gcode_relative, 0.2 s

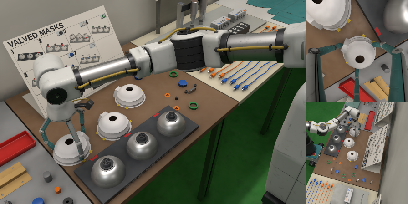R 600 178 18, 0 0 -100, -38 92 0, 108, tips 0 -59 199, 54 31 199, -53 30 199. Base. Camera 11 396 719, 53 -53 -67, -71 -71 0

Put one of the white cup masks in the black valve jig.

G91 G1 X-0.3 Y0.0 Z8.1 A0.0 B0.0 C0.0 S92.8
